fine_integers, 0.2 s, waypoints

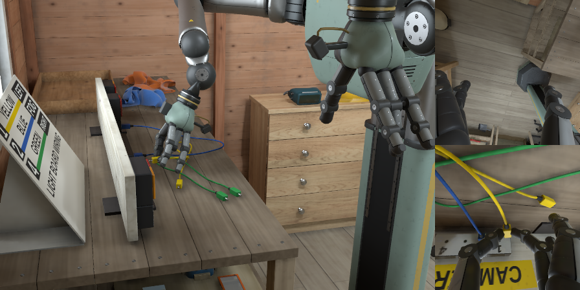R 513 -200 60, 52 5 -85, -7 100 2, 9, tips 0 -14 145, 23 78 145, 0 12 146, -23 77 145. L 435 469 325, 0 0 -100, 0 -100 0, 126, tips 0 76 145, 23 -101 130, 0 -74 147, -23 -101 130. Base. Camera 889 1013 541, -38 -86 -34, -92 40 1
51291,-20009,6002,-799,25950,535,861,0,-1426,14456,2303,7762,14490,0,1205,14630,-2303,7736,14489,43490,46897,32533,31407,-1,-28,12610,0,7553,14500,2303,-10130,13042,0,-7409,14653,-2303,-10130,13042,0,0,0

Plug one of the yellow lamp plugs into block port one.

51555,-20624,5860,655,25950,116,0,0,-468,14094,2303,7829,14471,0,-341,13986,-2303,7698,14504,43488,46895,32524,31407,-1,-22,12610,0,7574,14486,2303,-10304,12875,0,-7410,14652,-2303,-10304,12875,-3,1,-1
